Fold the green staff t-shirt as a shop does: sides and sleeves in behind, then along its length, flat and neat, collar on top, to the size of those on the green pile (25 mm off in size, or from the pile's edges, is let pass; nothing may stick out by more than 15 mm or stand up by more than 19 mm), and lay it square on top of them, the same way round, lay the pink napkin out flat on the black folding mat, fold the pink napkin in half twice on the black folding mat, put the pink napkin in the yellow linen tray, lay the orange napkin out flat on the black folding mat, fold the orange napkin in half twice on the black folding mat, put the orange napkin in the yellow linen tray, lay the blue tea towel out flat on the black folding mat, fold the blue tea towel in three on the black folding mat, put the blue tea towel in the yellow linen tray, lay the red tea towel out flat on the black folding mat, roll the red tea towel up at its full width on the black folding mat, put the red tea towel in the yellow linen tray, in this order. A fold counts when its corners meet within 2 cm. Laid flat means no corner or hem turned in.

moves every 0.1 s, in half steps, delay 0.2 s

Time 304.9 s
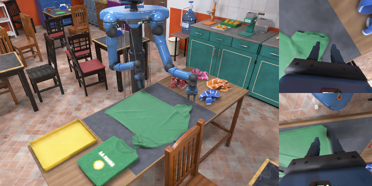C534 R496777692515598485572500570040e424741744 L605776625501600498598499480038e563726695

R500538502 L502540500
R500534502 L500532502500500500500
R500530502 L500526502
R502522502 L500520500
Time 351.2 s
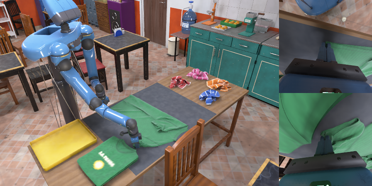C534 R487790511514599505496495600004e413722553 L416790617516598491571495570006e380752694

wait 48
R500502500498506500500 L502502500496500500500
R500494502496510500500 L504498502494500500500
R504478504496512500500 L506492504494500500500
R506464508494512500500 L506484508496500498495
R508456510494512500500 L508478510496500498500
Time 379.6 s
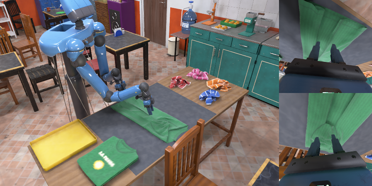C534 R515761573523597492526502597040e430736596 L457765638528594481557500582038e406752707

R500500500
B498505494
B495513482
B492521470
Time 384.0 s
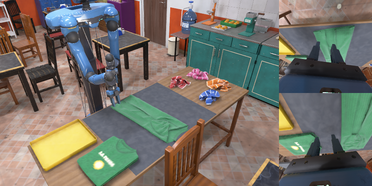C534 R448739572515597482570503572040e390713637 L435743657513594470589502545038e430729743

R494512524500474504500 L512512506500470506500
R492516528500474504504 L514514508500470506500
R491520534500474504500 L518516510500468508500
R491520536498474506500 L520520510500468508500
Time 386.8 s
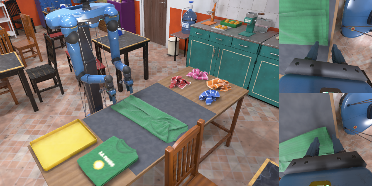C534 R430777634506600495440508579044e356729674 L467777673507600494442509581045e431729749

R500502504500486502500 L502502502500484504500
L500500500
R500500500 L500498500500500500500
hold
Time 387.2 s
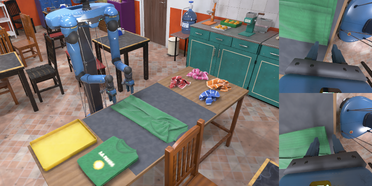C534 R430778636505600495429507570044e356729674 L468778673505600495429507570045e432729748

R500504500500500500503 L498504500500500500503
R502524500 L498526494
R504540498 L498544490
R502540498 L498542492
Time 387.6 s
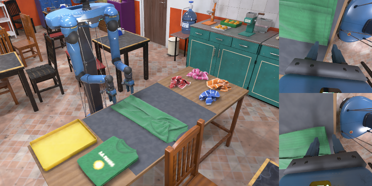C534 R430779636505600495429507570044e356729674 L468779673505600495429507570045e432729748

R500534500500500500495 L500532498500500500497
R500528502 L500524500
R500520502 L500520500
R500514500 L500514500
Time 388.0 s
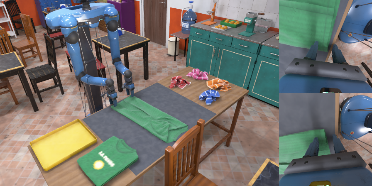C534 R430788635505600495429507570046e356729674 L468788672505600495429507570045e432729747

R498510500 L500510500
hold
hold
R500504500502500500494 L500504500500500500494
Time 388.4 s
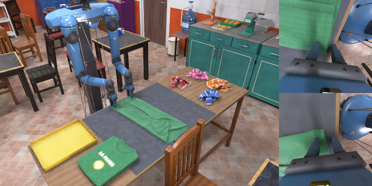C534 R430790635505600495429507570042e356729674 L468790672505600495429507570042e432729747

hold
hold
R498504500500500502500 L500504500502500500505
R498504500500500502494 L498504502502500500493
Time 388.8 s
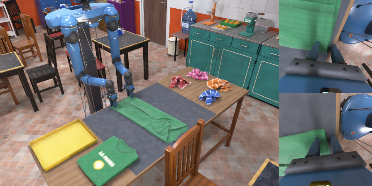C534 R431790635506600495429508570036e356729674 L468790671505600494429508570037e432729748

hold
hold
hold
R498504502502500502494 L498504502502500502492
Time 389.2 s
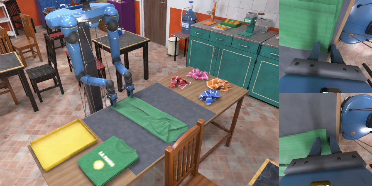C534 R431790635506600495429508570030e356729674 L468790671506600494429508570033e432729748

hold
R496506502502500502497
hold
hold
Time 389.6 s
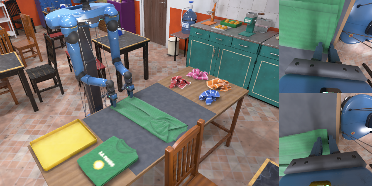C534 R431790635506600495429508570022e356729674 L468790671506600494429508570023e432729747

R496506502500500502494 L498504502502500502493
hold
hold
R496506502502500502495 L500504502500500500495
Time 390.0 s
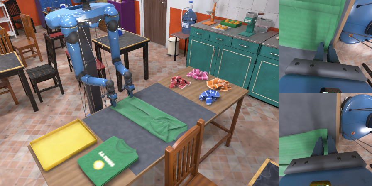C534 R431790635506600494429508570017e356729674 L468790671505600495429507570017e432729747

hold
hold
R498506502502500502493 L498506504502500500494
hold
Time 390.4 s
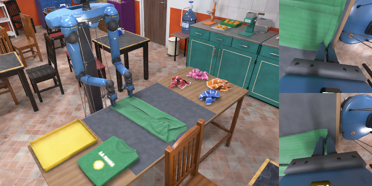C534 R431790635505600495429508570014e356729674 L468790671506600494429508570013e432729747

hold
L500506502502500502500
hold
hold
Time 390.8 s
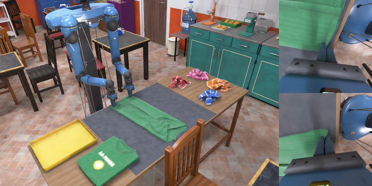C534 R431790635505600495429507570007e356729674 L468790671506600494429508570006e432729748

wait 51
R494504504498500498500 L496500504500500498500
R492498506496500496500 L494494508496500496500
R486492510496500496500 L488488514494500496500
R482484516496502496500 L482480518496500494500
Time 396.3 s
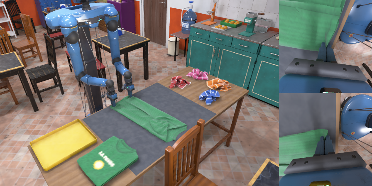C534 R430790635506600494429509570007e355729674 L468790672506600494429508570006e432729748

R480478520496502494500 L480476522496500494500
R480476522494500494495 L478476522494500494500
R478476522494498496500 L478478522494500496500
R476476524496500496500 L476478524496500496500
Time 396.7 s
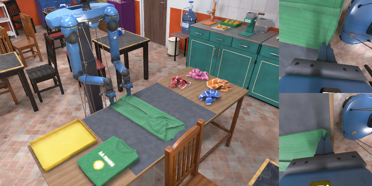C534 R427787638510599491430514570004e349729677 L464786675510599490430514570005e429729755

R474476528496500494500 L472478528496500496500
R472474530496500494500 L468476529496500494500
R469474532496500496500 L465474531496500494500
R467476531496500496500 L465472531496500496500
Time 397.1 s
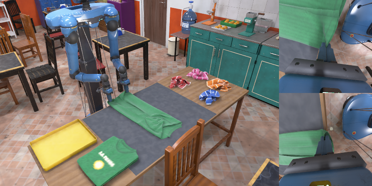C534 R422781644514598487430519569003e339728681 L459781681514598486430519569005e426728764

R468476529496500496500 L470472530494500496500
R472474526496500496500 L474474528494500496500
R474472526496500496500 L474474526
R476470528 L474472524500500498500
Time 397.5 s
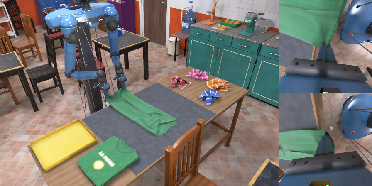C534 R415775651517597483431524568003e328725682 L451775687518597483431525568005e425726775

R476470526498500498500 L476470526500500498500
R476470524 L476470526498500498500
R476470522 L478472522
R480470520498500498500 L482472520
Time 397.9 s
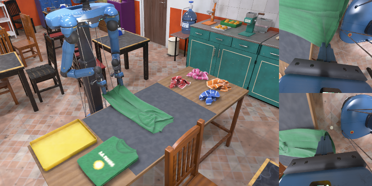C534 R409769657519596481432527568003e319722680 L446768693520596481432527568005e428724783

R486472514 L486470514498500500500
R492470508498500498500 L490470508498500498500
R498470502498500498500 L498472502498500496500
R502470496496500498500 L506470494496500496500
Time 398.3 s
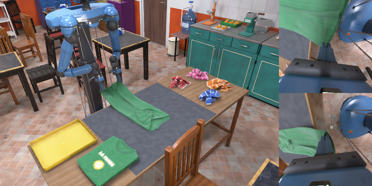C534 R405762661521596480432529567003e314720677 L442762697520596479432529567005e431722788

R508470490496500496500 L510468490496500496500
R512470488496500496500 L512468488496500496500
R514472486494500496500 L512472486496500496500
R516472486494500496500 L514474482496500496500
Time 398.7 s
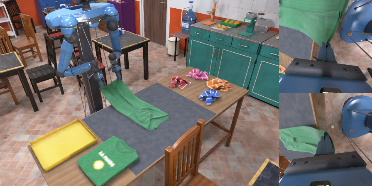C534 R405755660523595478433532567003e315720676 L442755697523595477433533566005e432722787

R518474484496500496500 L518474480496500496500
R520474482496500494500 L522474480496500496500
R522474480494500494500 L524474478496500494500
R524478476 L524476476496500494500
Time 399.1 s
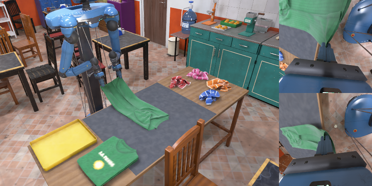C534 R409749657526593475434536566003e319722677 L446749693526593474434536565005e430724782

R522484480496500496500 L520482480496500496500
R516488486496500496500 L514488486496500496500
R508494492496500498500 L506494492
hold
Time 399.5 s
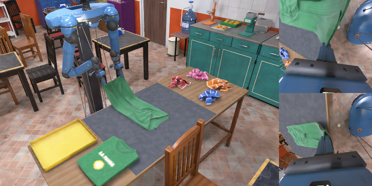C534 R414744652529591472435540564003e325724679 L451744688529591471435541564005e428726776

hold
hold
hold
hold
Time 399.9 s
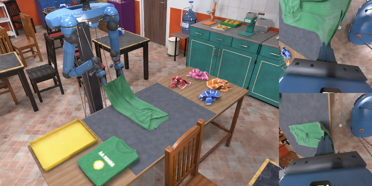C534 R415744651530591470435542564003e326725679 L452744687530591470436542564005e428726776

hold
L500500498
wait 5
B502500500
B507500500
B513500500
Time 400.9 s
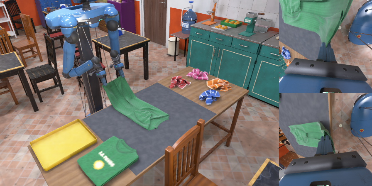C534 R415744651530591470435542564003e326725679 L452744687530591471436542564005e428726775

R502500496 B520500500
B526500500
B532500500
L502500498 B536500500
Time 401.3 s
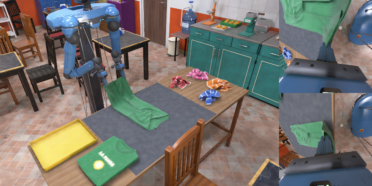C534 R419743647530591470435542564003e329725675 L456743683530591470436543564005e432726772

B539500500
B541500500
B541499501
B540499501
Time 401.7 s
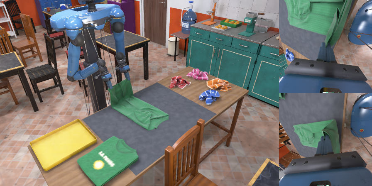C534 R431744635530591470435542564003e340725664 L468744671530591470436542564005e443726761

B539500500
B537501500
B533500500
B527500500
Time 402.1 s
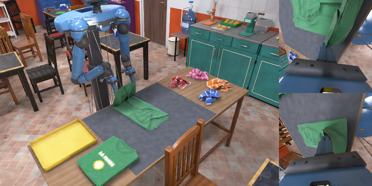C534 R444744622530591470435542564003e353725651 L481744658530591471436542564005e456726748

B521500500
B514500500
B507500500
hold
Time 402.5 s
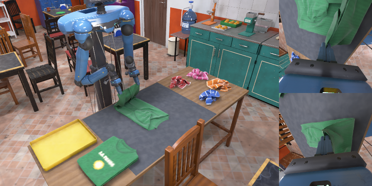C534 R452744614530591470435542564003e362725643 L489744650530591471435542564005e465726739

hold
hold
hold
hold
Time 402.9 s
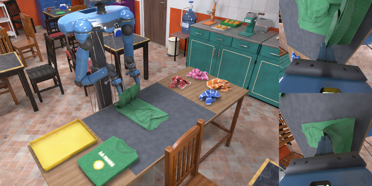C534 R453744614530591470435542564003e363725641 L489744650530591471436542564005e466726738

hold
hold
hold
hold
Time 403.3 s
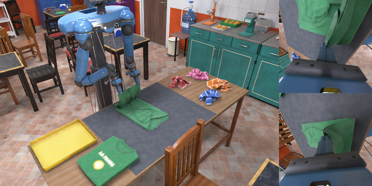C534 R453744614530591470435542564003e363725641 L489744650530591471436542564005e466726738

R506494494 L506494496
R512488488 L514488488
R522480480502500500500 L524480480500500502500
R532474473 L532476475
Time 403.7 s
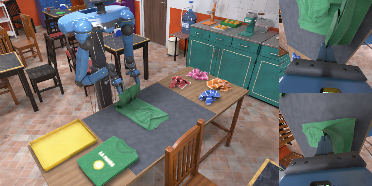C534 R454743613530591470435542563003e364725642 L490743649530591471436542564005e466726738

R539472467 L539474469
R541474465500500502500 L541474465502500500500
R543478465 L541478465
R543486465502500502500 L541484465502498502500
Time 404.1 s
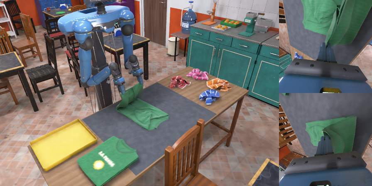C534 R461737607530591471435541564003e377728641 L498738643529591471435541564005e465729727

R541496467504500504500 L541494465504498504500
R539504467506500506500 L539502467506500506500
R539508465506500506500 L539506465508500508500
R541512463508500506500 L539510461508500508500
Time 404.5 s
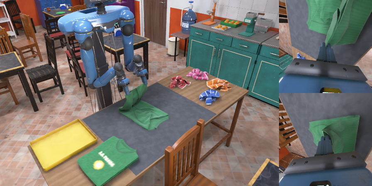C534 R470735599527593474434538565003e392729637 L506735635527593474434538565005e469729712

R541516461508502508500 L539514459506500506500
R539516463508500508500 L539516459506500506500
R537516465506500508500 L537518463508500508500
R535516465506500508500 L535520467508500508500
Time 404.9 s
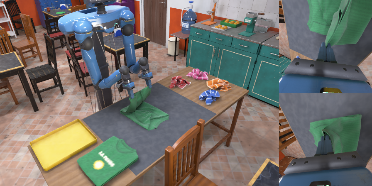C534 R479739591521595479432530567003e405728632 L515738626522595479432530567005e475728700

R533520467508500506500 L533522469506500506500
R533524469506500506500 L532526471506500506500
R531530468506500506500 L532530473506500506500
R530534470506500506500 L530532474506500506500
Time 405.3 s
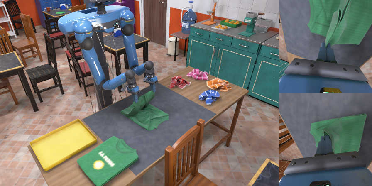C534 R486743583516598485431522569003e415726625 L523743619516598485430522568005e481725690

R528538472506500506500 L528536474506500506500
R526542474506500506500 L526540474504500506500
R524542476506500504500 L522542476504500506500
R524542478506500504500 L522540478506500506500
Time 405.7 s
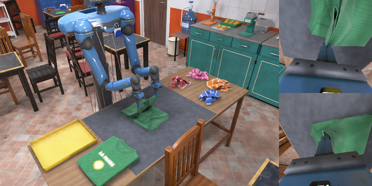C534 R493751576510599490430515569003e422723620 L529751613511599490429515569005e485722684

R522540480506500506500 L520538478506500506500
R520538480504500506500 L518540480506500506500
R516540482504500504500 L518542482504500504500
R516542482504500504500 L518542482502500504500
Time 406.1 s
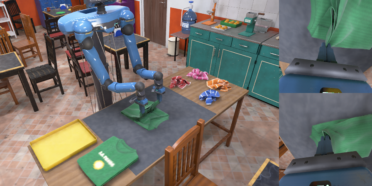C534 R498761571506600495429508570003e427720616 L534760608506600495429508570005e490719678

R516544482504500504500 L518546482502500504500
R516548482504500504500 L520546480504500504500
R516546482 L518546480
R516542484502500502500 L516544482502500502500
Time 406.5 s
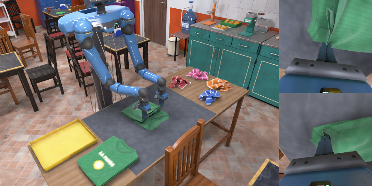C534 R502771567502600498429503570003e432716612 L538771603502600498428503570005e494715673

R514538488504500504500 L514540488504500504500
R514532490504500504500 L512532492504500504500
R510524492504500504500 L508524494502500504500
R504514496 L504514496502500502500
